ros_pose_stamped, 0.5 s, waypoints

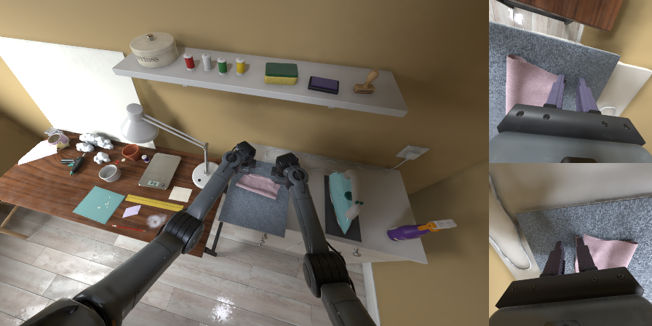R 640 -61 35, 17 1 -99, -98 -5 -17, 26. L 656 106 34, 17 0 -99, 98 5 17, 26. Base. Camera 228 16 784, 52 12 -84, 23 -97 0
right_pose: {position: {x: 0.6401, y: -0.0611, z: 0.0347}, orientation: {x: -0.721, y: 0.688, z: -0.058, w: 0.063}}
right_gripper: {position: 0.0260}
left_pose: {position: {x: 0.6560, y: 0.1063, z: 0.0338}, orientation: {x: 0.688, y: 0.721, z: 0.061, w: 0.060}}
left_gripper: {position: 0.0257}
base: {forward: 0.0000, left: 0.0000, turn_left: 0.000}

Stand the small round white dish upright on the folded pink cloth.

right_pose: {position: {x: 0.5859, y: -0.0616, z: 0.0974}, orientation: {x: -0.717, y: 0.685, z: -0.087, w: 0.094}}
left_pose: {position: {x: 0.5977, y: 0.1065, z: 0.0981}, orientation: {x: 0.683, y: 0.719, z: 0.095, w: 0.090}}
base: {forward: -0.0001, left: 0.0000, turn_left: 0.000}
